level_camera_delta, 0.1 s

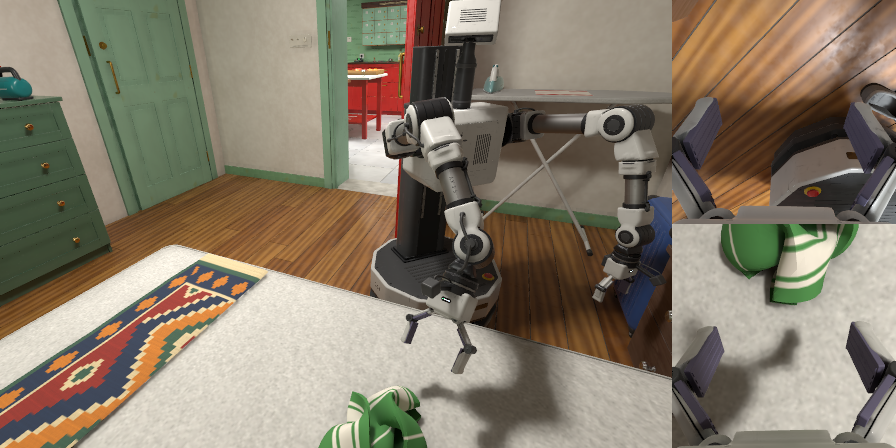R 157 509 460, -42 78 -46, -67 7 74, 96. L 835 709 865, 0 100 0, -94 0 -33, 96. Camera 1122, -1 45 89, 100 3 0

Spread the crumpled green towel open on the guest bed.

R500507501 L500507501500500500500
